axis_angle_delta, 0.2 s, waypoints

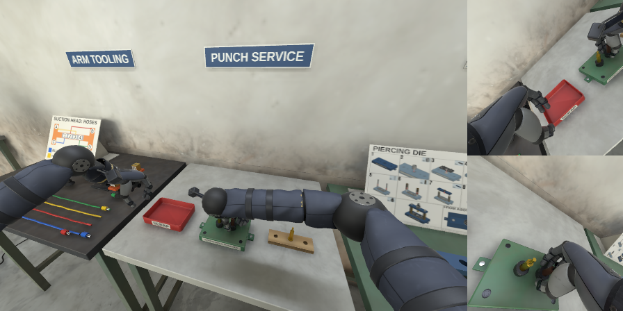R 575 36 47, 0 1 -100, 88 -48 0, 28, tips 16 25 124, 22 67 126, 4 69 125, -13 64 122, -27 65 110. L 556 341 163, 0 0 -100, -93 38 0, 30, tips 15 -24 124, 24 -70 126, 6 -69 125, -10 -40 66, -21 -39 60. Base. Camera 141 6 550, 89 5 -46, 6 -100 0

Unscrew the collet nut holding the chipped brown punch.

right position: 0.0 0.0 0.0; rotation: 0.00 0.02 -1.00 28.3; gripper: 2.8; thumb: 0.0 0.1 0.0; index: 0.0 0.1 0.0; middle: 0.0 0.0 0.0; ring: 0.0 0.4 0.0; little: 0.0 0.4 0.0
left position: 0.0 -0.1 -0.1; gripper: 3.0; thumb: 0.0 0.0 0.0; index: 0.0 0.0 0.0; middle: 0.0 0.0 0.0; ring: 0.0 0.0 0.0; little: 0.1 0.0 0.0
